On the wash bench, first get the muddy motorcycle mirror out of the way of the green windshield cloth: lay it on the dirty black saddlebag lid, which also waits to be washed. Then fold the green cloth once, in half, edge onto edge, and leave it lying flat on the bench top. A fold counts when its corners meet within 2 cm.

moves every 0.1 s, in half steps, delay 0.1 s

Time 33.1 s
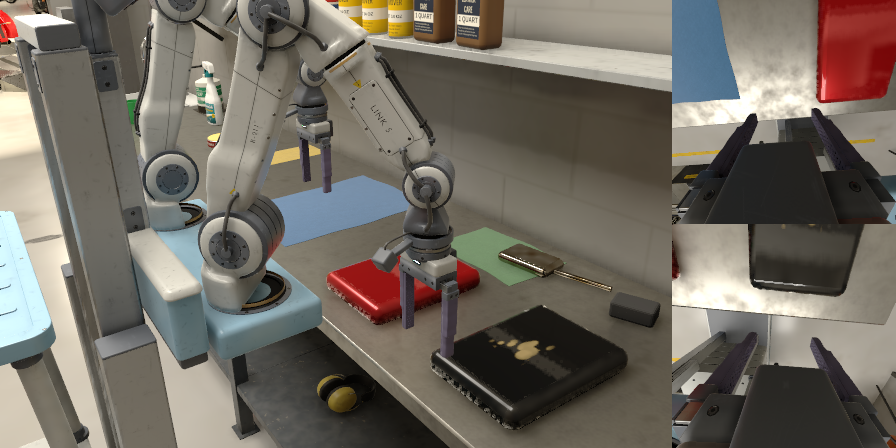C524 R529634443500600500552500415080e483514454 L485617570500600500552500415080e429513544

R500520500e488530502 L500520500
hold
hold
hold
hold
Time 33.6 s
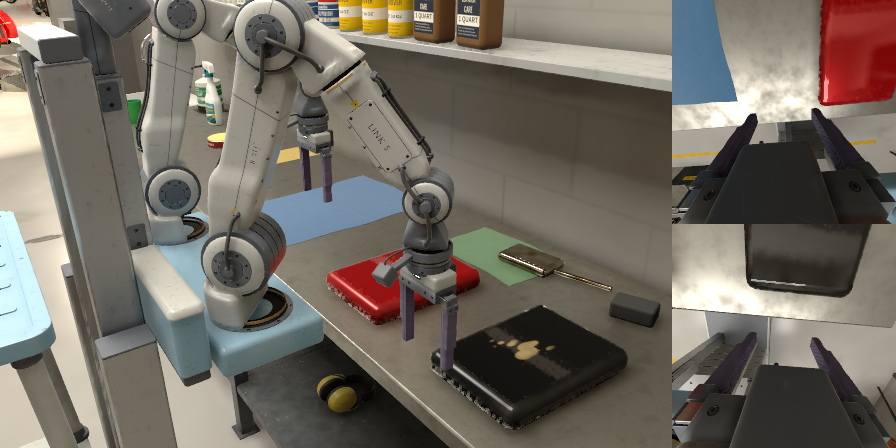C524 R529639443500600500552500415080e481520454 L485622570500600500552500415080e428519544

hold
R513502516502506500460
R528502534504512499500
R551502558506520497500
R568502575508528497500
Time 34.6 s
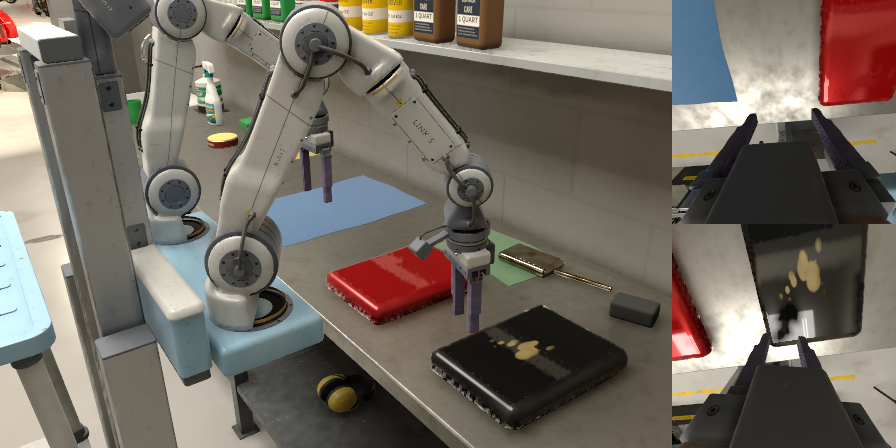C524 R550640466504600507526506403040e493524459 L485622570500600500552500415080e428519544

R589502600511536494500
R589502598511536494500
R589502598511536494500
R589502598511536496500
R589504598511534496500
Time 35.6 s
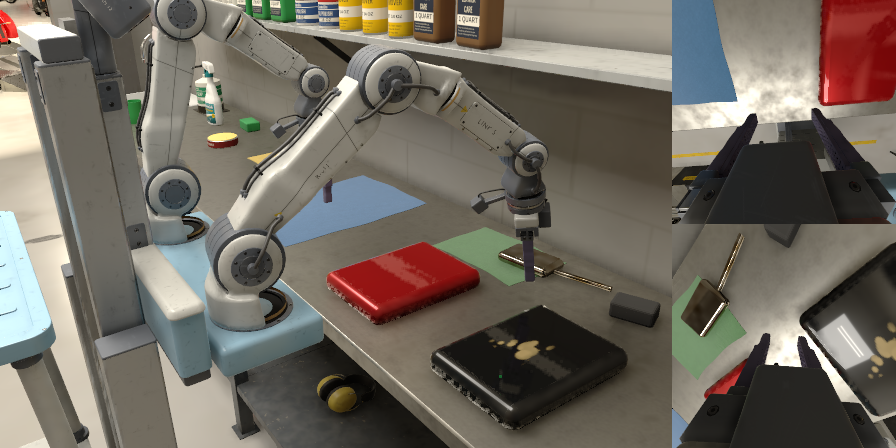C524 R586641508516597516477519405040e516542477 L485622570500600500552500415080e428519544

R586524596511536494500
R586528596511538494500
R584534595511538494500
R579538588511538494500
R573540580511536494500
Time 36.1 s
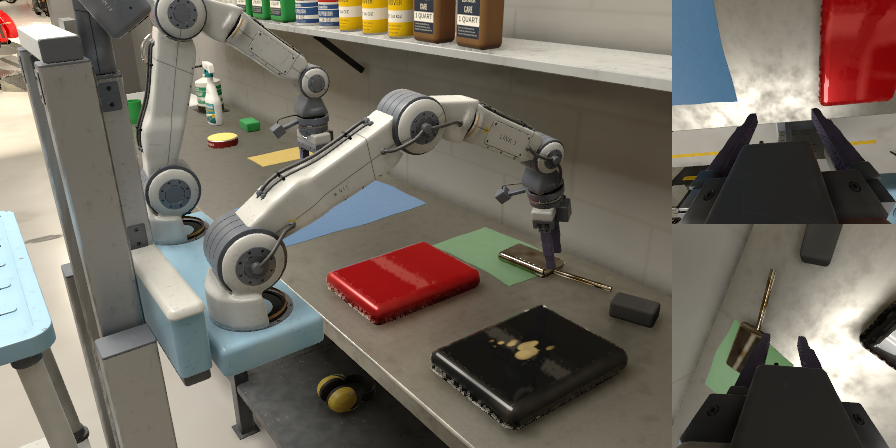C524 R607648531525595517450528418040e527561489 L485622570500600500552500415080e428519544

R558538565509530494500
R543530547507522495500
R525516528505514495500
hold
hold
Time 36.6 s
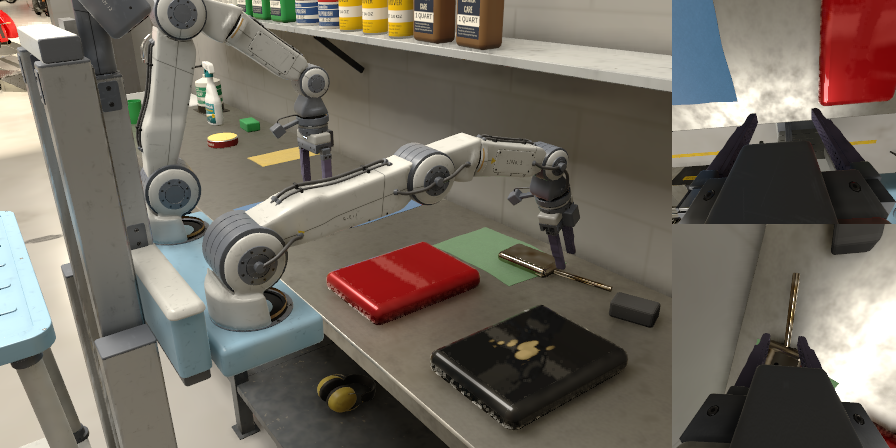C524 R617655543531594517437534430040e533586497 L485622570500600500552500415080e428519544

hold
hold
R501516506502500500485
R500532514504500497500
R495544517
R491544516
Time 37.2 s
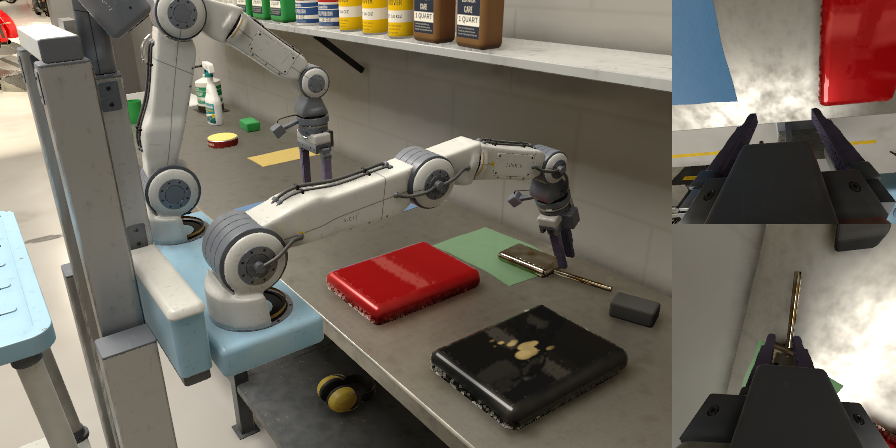C524 R618657544532593518437535431025e533588498 L485622570500600500552500415080e428519544

R492538510
R495534505
R498520502
hold
hold
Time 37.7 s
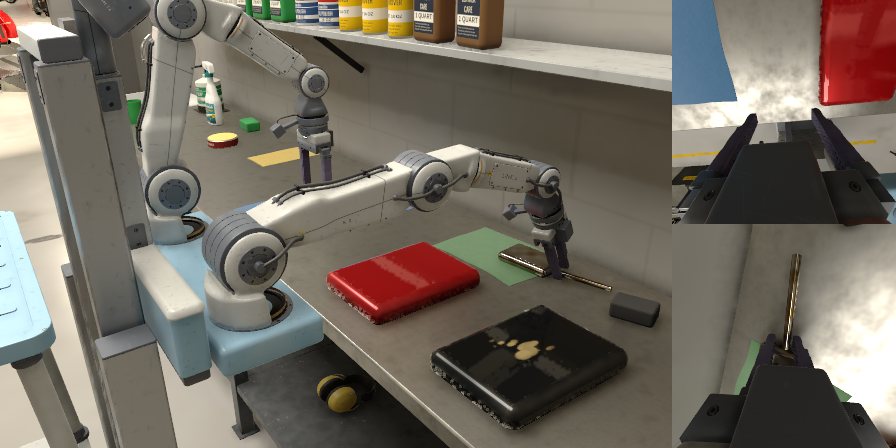C524 R616664546533593519437536431025e533590499 L485622570500600500552500415080e428519544

hold
R500510502500500500475 L500500500
R500508502
R500504502
hold
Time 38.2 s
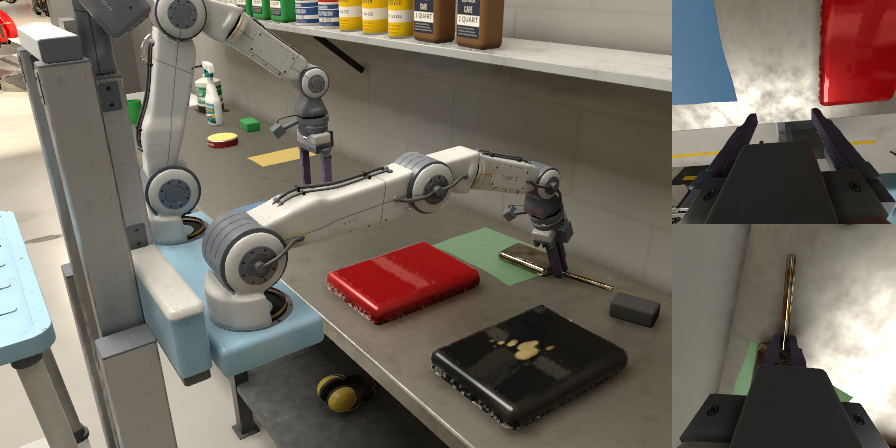C524 R616664546533593518437536431011e533590499 L485622570500600500552500415080e428519544

R500488500
R500472500
R500448500
R498430500
R495420497
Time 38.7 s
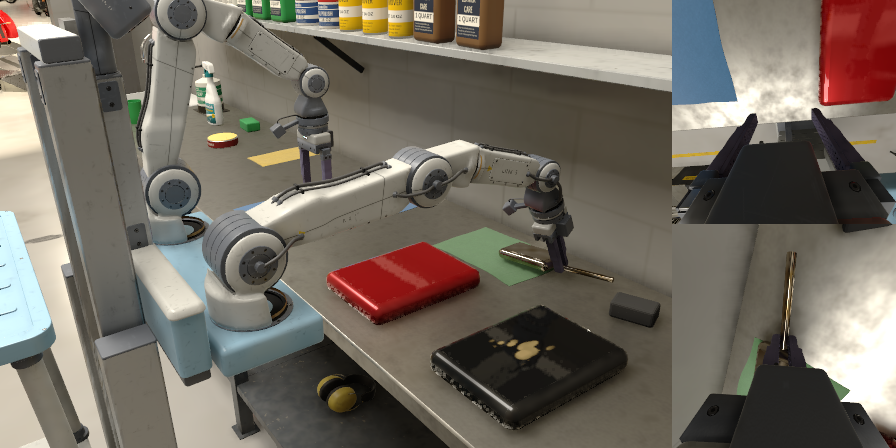C524 R616659546533593518437536431011e533588499 L485622570500600500552500415080e428519544

R493418495
R490420490
R488426488
R488438488
R490452492502500502500
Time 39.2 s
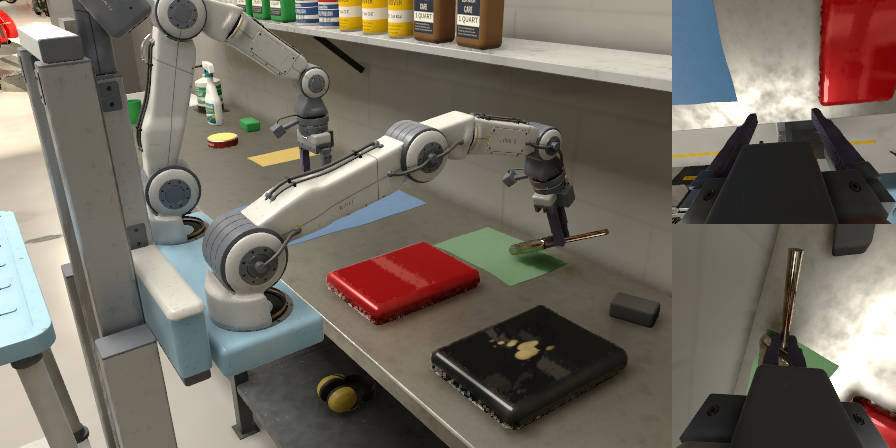C524 R615643544533593518437536431012e530576497 L485622570500600500552500415080e428519544

R493474495
hold
hold
hold
hold
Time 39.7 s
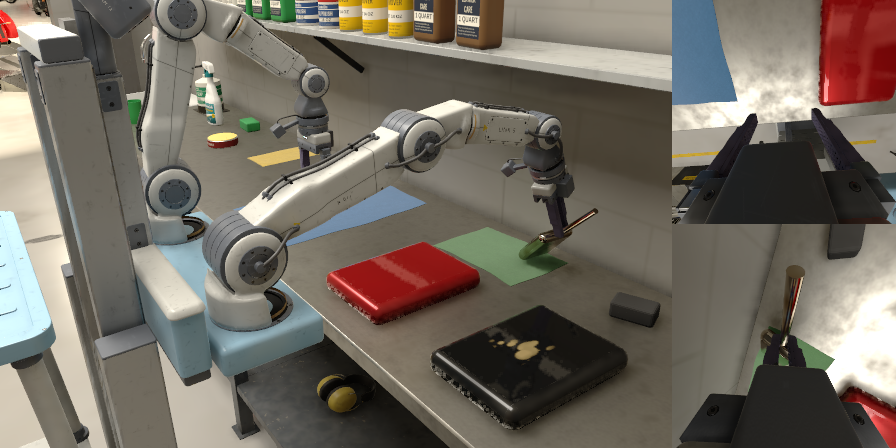C524 R613638543532593518437536431011e529571496 L485622570500600500552500415080e428519544

R491484496502498500500
R481468487502494500500
R465444476502488500500
R453432464500482500500
R442422447500478500500
R435422432500474500500
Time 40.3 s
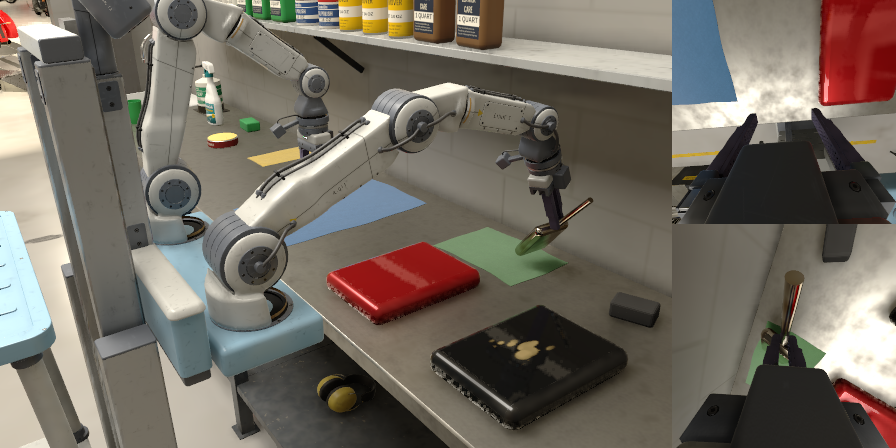C524 R609631540532593521442536427011e525559492 L485622570500600500552500415080e428519544

R437432420500468500500
R442446415500462500500
R449462408500458502500
R454474403500456502500
R459486394500454502500
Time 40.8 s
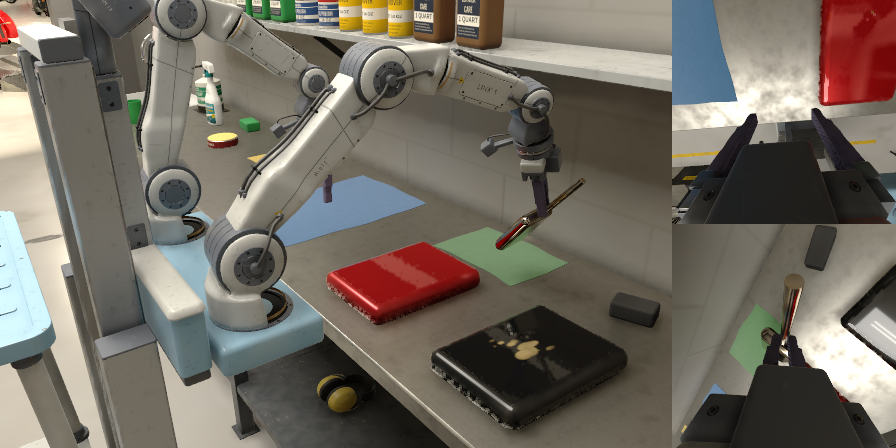C524 R596618523526593527462536415011e513539479 L485622570500600500552500415080e428519544

R462494387502454500500
R463498383502454500500
R464500380500454500500
R464502380500454500500
R464504378500454500500
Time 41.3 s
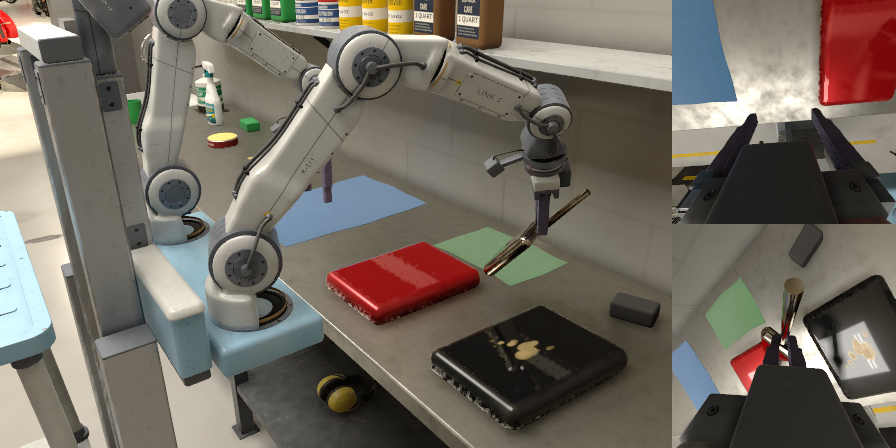C524 R587616498515593535493536407011e509533466 L485622570500600500552500415080e428519544

R464502378500454500500
R464502378500452500500
R462502379500452500500
R464504378500454500500
R467506386500456500500
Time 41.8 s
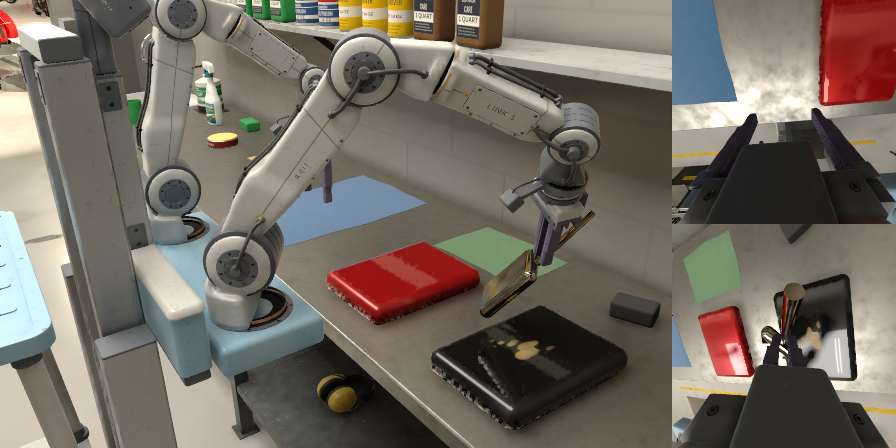C524 R579617471502593538526536410011e509533454 L485622570500600500552500415080e428519544

R474514401500460502500
R491534437500468502500
R505552473500480500500
R520564509500490500500
R525566528
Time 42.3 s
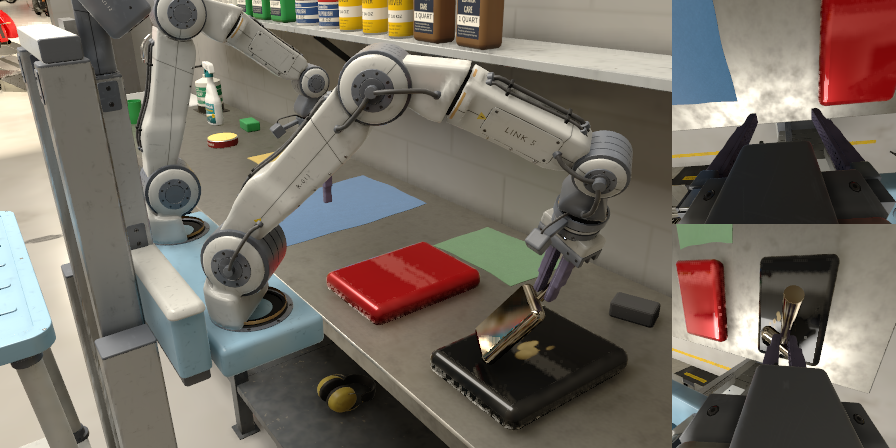C524 R575622453491593537550536421011e514538446 L485622570500600500552500415080e428519544

R527566538
R526566542
R520562541500500498500
R513562536
R508562533
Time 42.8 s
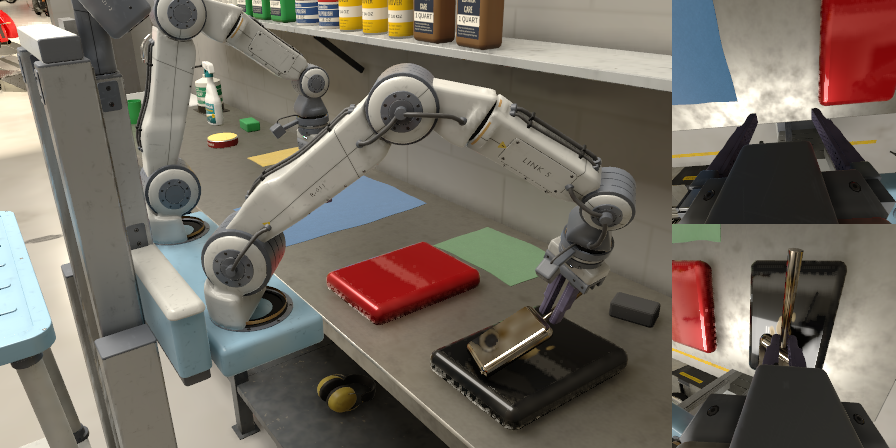C524 R580637460490593536551536422012e522545448 L485622569500600500552500415080e428519544

R505560530
R505554528
R502546524
R504536520
R503528516
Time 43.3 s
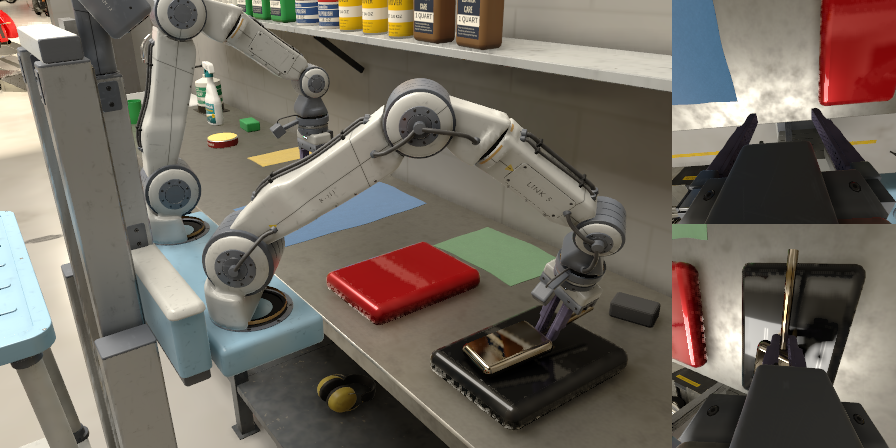C524 R582649467490593536551536422012e527550451 L485622570500600500552500415080e428519544

R504516509
hold
hold
hold
R500496500500500500513 L500494500500500500482
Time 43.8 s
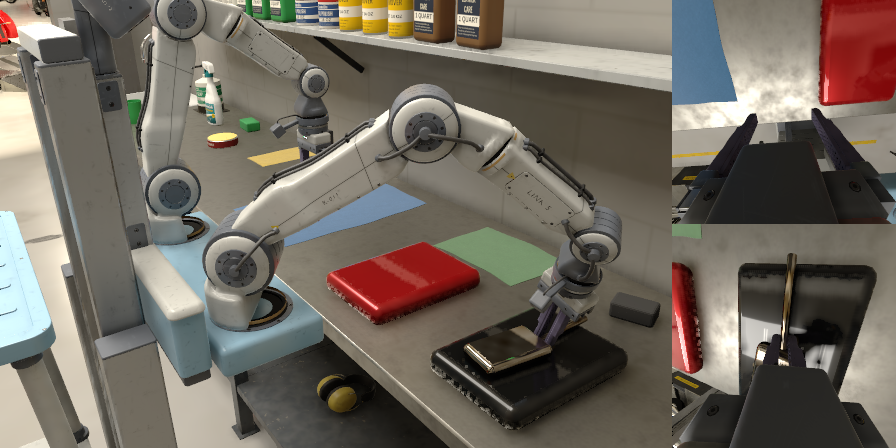C524 R582653469490593536551536422011e528552452 L485622570500600500552500415080e428519544

R500488500 L502492502
R502480498 L517498505502508498500
R500466502500498498500 L534510510502516498500
R500450510499490494500 L556518516503526495500
R498442523498478490500 L573518521505532495500
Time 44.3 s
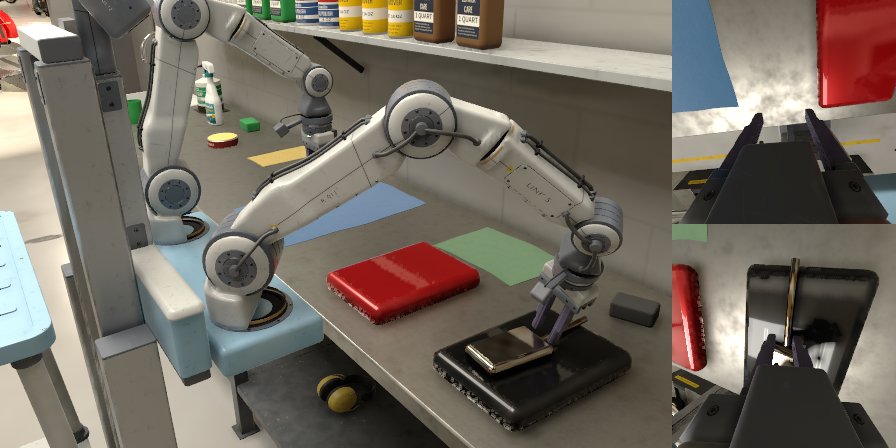C524 R582649469490593536552535422024e527551452 L488622571501600501547500412062e430520544

R502450544498468486500 L582518524507538493500
R507468564495464485500 L588516525507538493500
R516486576495462485500 L590516525507540493500
R519494582495460483500 L588516525505540493500
R519498582495460483500 L587516523505540493500
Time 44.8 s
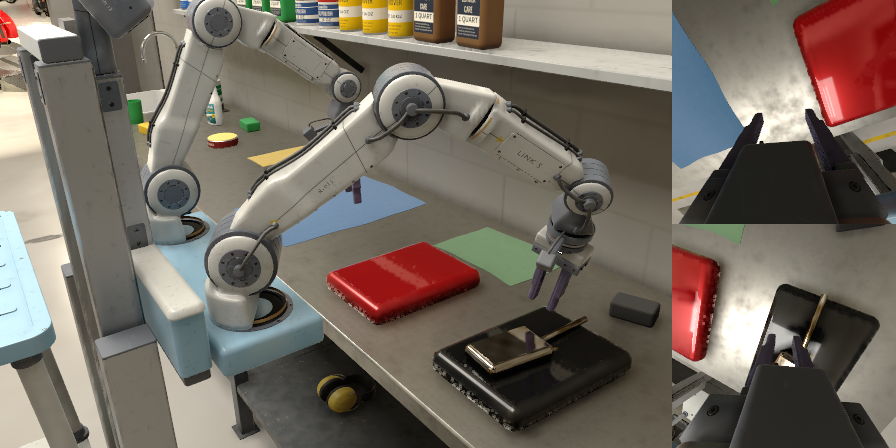C524 R584641481492595531572527436024e524546459 L507626576506600504521503402062e443524549

R519500582495460483500 L588516525504538491500
R520500576497460482500 L590516525506538491500
R519502572497460482500 L592518526506538491500
R516504568497460482500 L596520526507540493500
R517506570495460485500 L598522525507540493500
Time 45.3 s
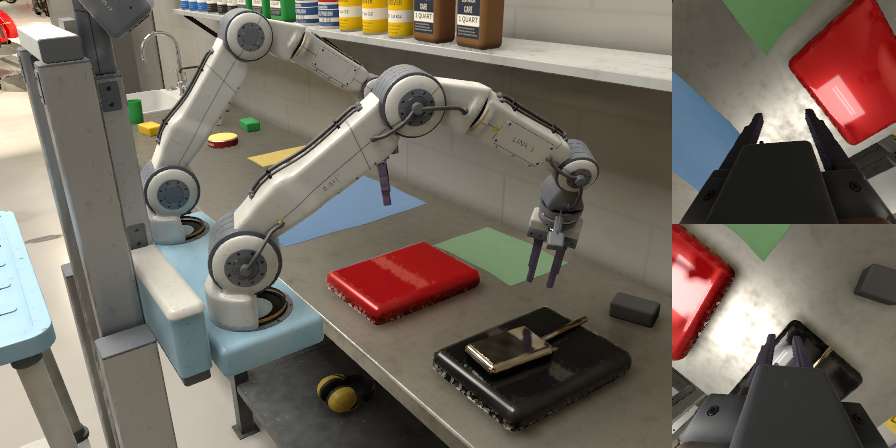C524 R588641498496597526591514461024e525548469 L527630581513599505491506401062e456532554

R519510572495460483500 L596526526507540493500
R519512574495460483500 L592528524507538493500
R518514576497462482500 L586530525506538491500
R518516580497462482500 L583530524506538491500
R519518582497462482500 L579534522504538491500
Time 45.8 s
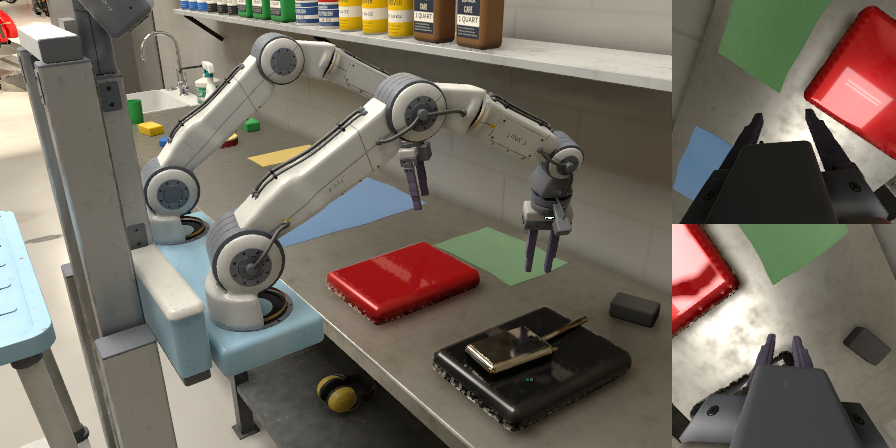C524 R592643514501598522600501490024e526553478 L547636587520598505462512408062e470544559

R519522586495460483500 L577536521505538493500
R522524588495460483500 L571540520507540493500
R520526590495460483500 L568540518507540493500
R520530592495460483500 L562544517506540491500
R521532594497460482500 L560546518504538491500
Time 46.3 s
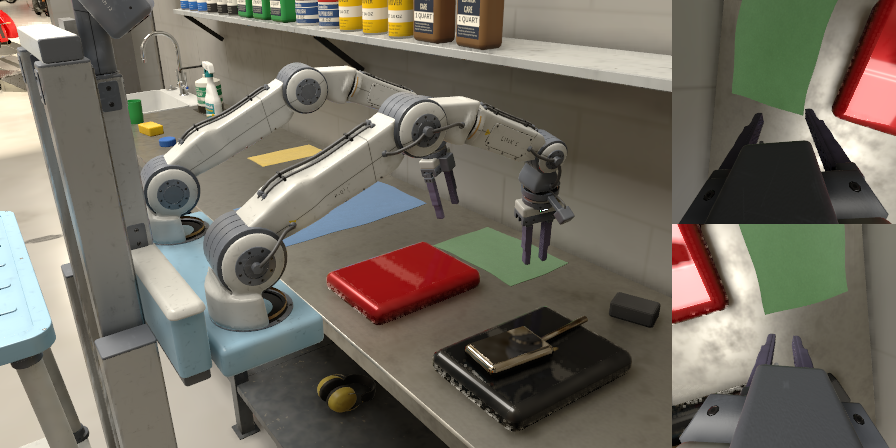C524 R596648533508598520597488521024e528562489 L563644591526597502438518424062e480560564

R521532594497460482500 L556548516504538491500
R522532590497462482500 L550548516507538493500
R517526574497468484500 L541544511505532493500
R512520557498474488500 L532536509505524495500
R508510533 L519522505502514498500
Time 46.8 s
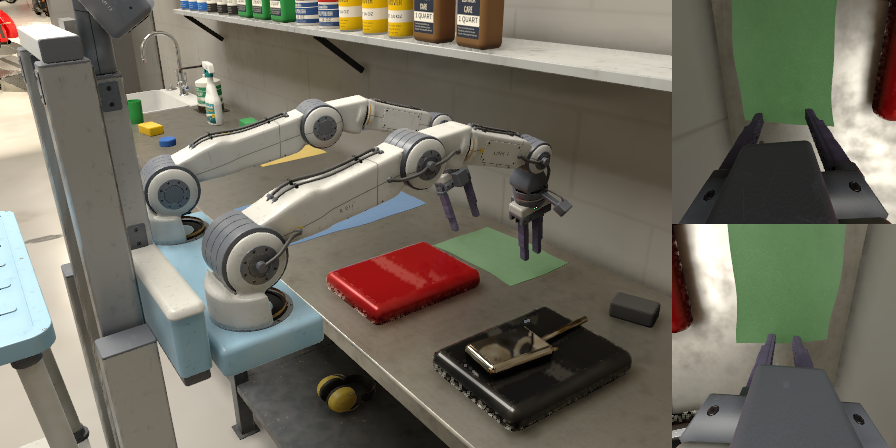C524 R601655552514597520585478548024e530580500 L574654595531595498420525445062e487580568

R505506515
hold
R500500500500500500500 L500500500
R500500500
hold
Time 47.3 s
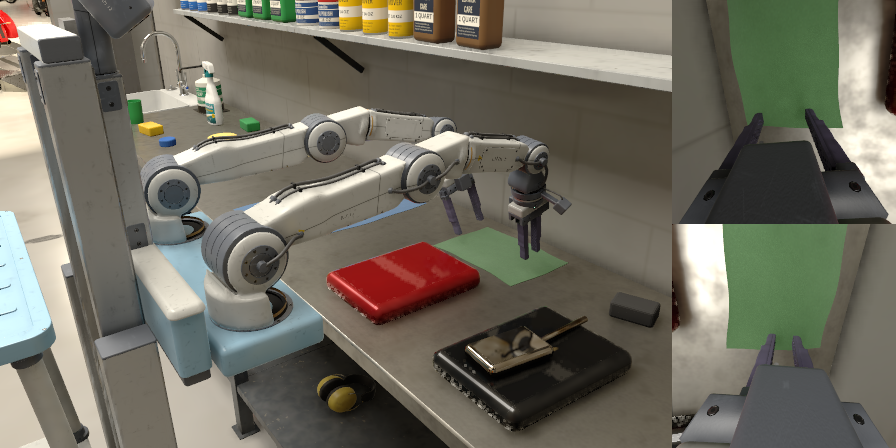C524 R601656555515597520582476552024e530587503 L576656595531595497418525448062e489588569

hold
R500516500500500500538 L500514502
R500532502 L501530504500502500500
R500542502 L501540504
R500538502 L501538504
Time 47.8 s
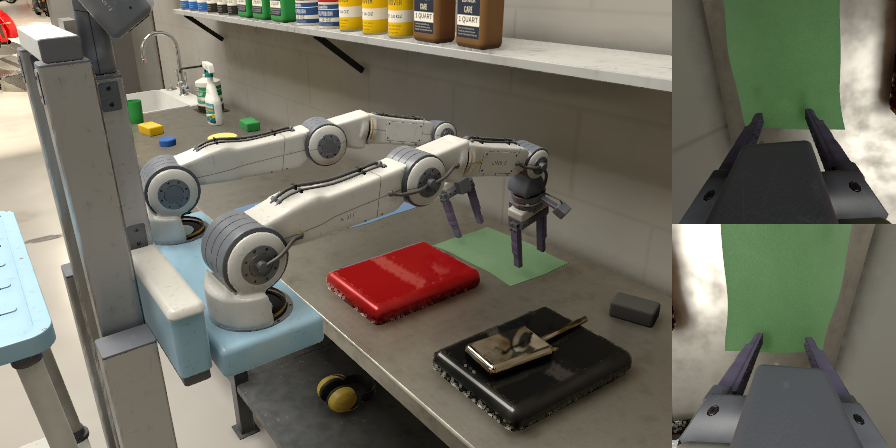C524 R602660555515597520582476552062e530589503 L576659595531595497418525449062e489590569

R500524500 L500524500
L500512500
hold
hold
R487508496497502505500 L485508497497500505500
R470510493494502509500 L471510495494500511500
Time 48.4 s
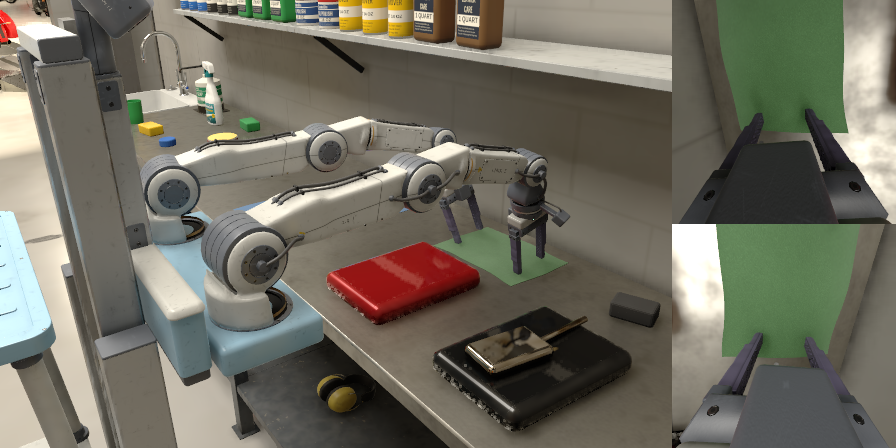C524 R601663555515597520582476552062e531592503 L576663596531595497418525449062e489594569

R456512492491500516500 L456512494491500516500
R448512491489500518500 L450514491487500521500
R448512491487500521500 L445514489487500521500
R446512491487500519500 L445514489487500521500
R452512490489500518500 L450512491489500520500
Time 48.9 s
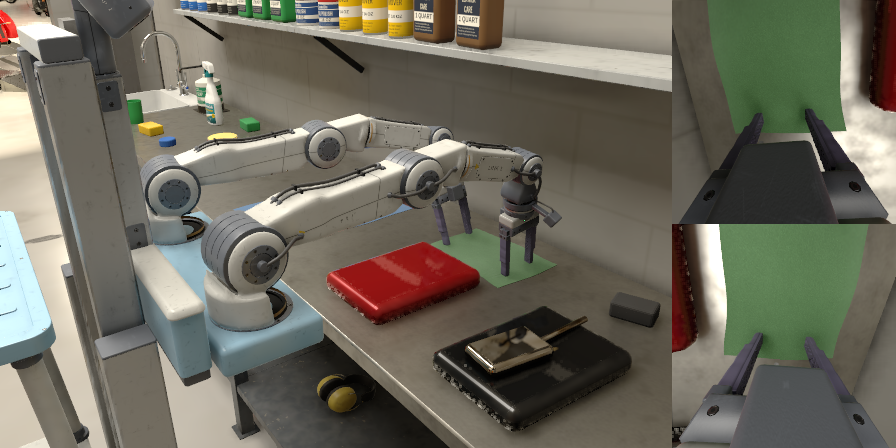C524 R593664554505599513584489552062e530591504 L568664594521597490416513448062e488592571

R458510491491500516500 L458512493491500518500
R473508495 L475508496494500511500
L487506498
hold
L498504498
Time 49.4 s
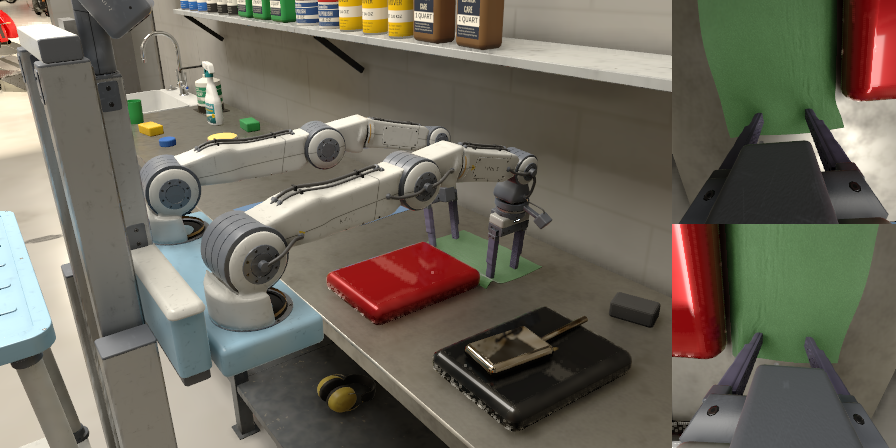C524 R585665552496600507585500553062e529591506 L560665593510598484415500447062e488593572

hold
hold
hold
R500504500500500500490 L498504500500500500490
R500504500500500500490 L498504500500500500490
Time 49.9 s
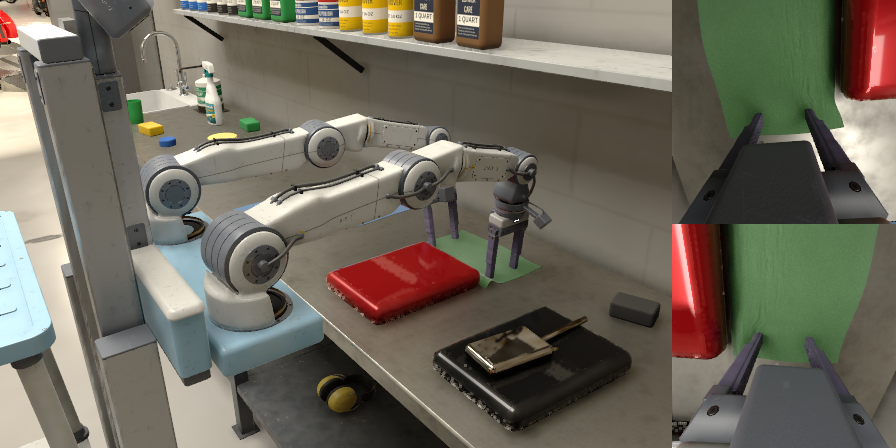C524 R585665552496600507585500553062e529591506 L560665593510598484415500447062e488592572

R500504500500500500490 L500504500498500500490
R500504500500500500490 L500504500498500500490
R500504500500500500490 L500504498500500500490
R500504500500500500490 L500504498500500500490
R500504500500500500490 L500504498500500502490
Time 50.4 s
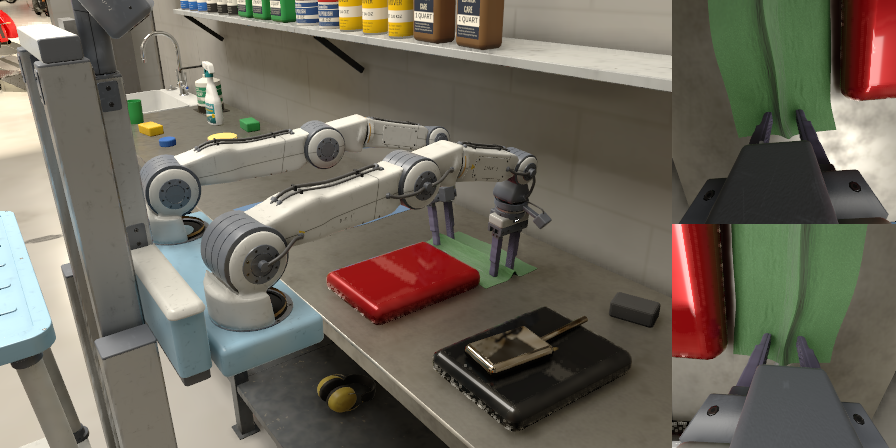C524 R585665552496600507585500553038e529591506 L560665593510598483415500447034e488593572

R500504500500500500490 L500504500500500502490
R500504500500500500490 L498504500500500500490
R500504500500500500490 L498504500500500500490
R500504500500500500491 L498504500500500500494
hold
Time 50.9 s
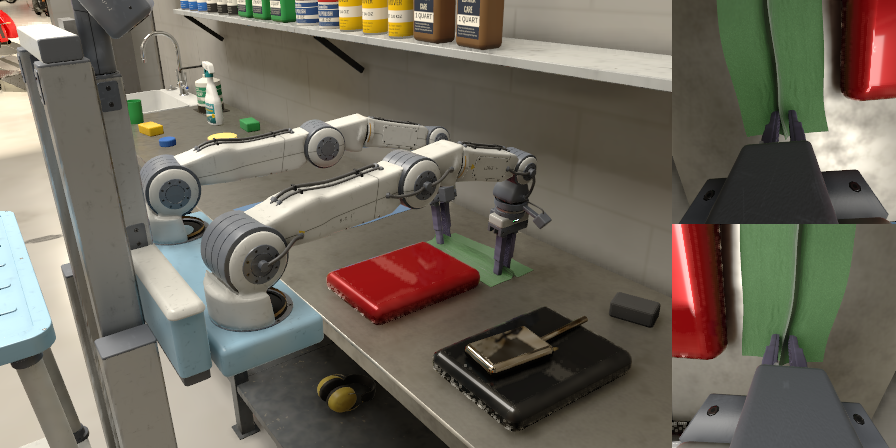C524 R585665552496600507585500553013e529591506 L560665593511598484415500447012e488592572

hold
hold
R500500500500500500495 L500502498500500500495
R500498500 L500498498
R500490500502500498500 L500492500
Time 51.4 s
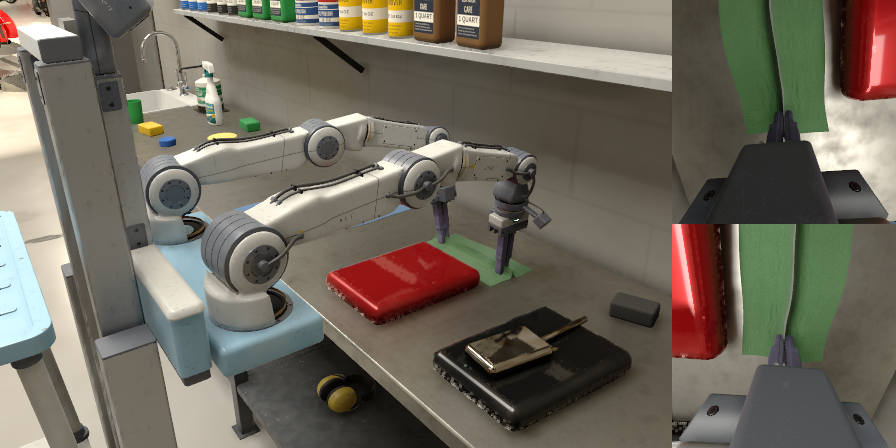C524 R585665552496600507585500553003e529591506 L560665593511598484415501447002e488592572

R502482500503500495500 L500484500503500495500
R502472500505500493500 L502472502504500491500
R502468500506500491490 L502466500506500489500
R500474502 L500474500
R500486500503500495500 L500486500
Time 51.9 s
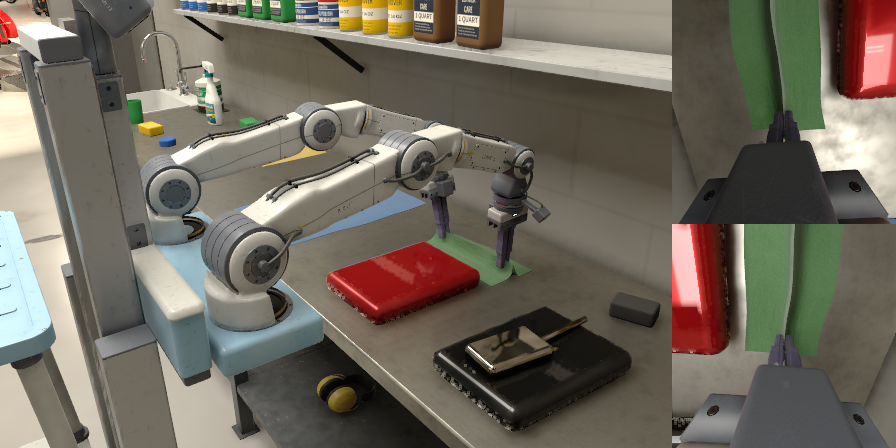C524 R586661552500599510585495553002e528582505 L560661593515598486415506447002e486583571

hold
hold
hold
hold
R512482508503500495500 L509482506503500495500
R523462514506500491500 L523462514506500491500
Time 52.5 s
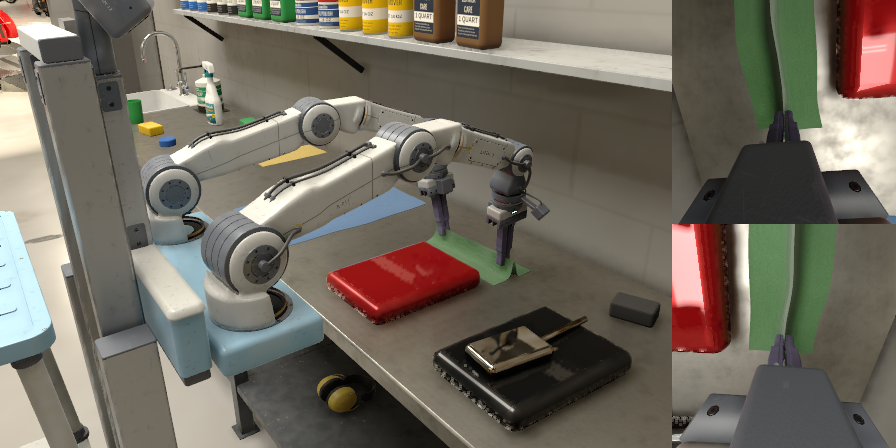C524 R586660552501599511585493553002e527578504 L560660593516598487415507448002e486580571

R537436524509500484500 L537436524511500484500
R541428527513500479500 L543428527513500479500
R527454517511500480500 L527454517513500479500
R505490503509500484500 L504492501509500484500
R477532486 L477530486
